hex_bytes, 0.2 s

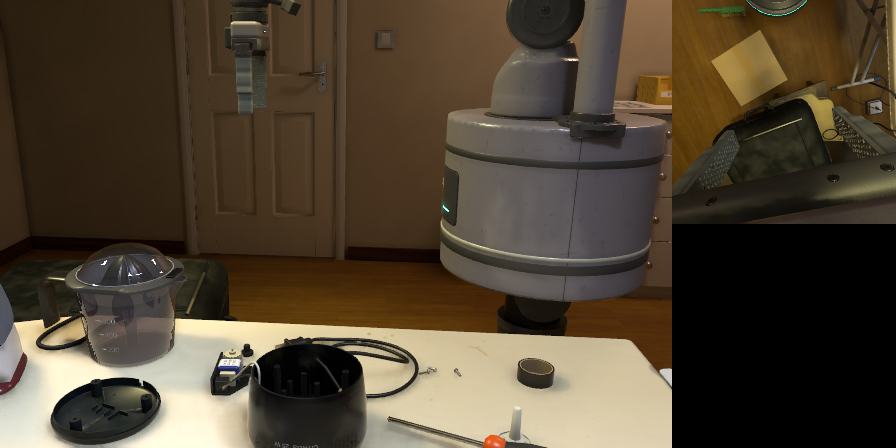R -153 94 1145, 0 100 0, -9 0 -100, 110. Camera 1127, 0 27 96, 100 -1 0

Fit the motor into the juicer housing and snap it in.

800800800800800800000
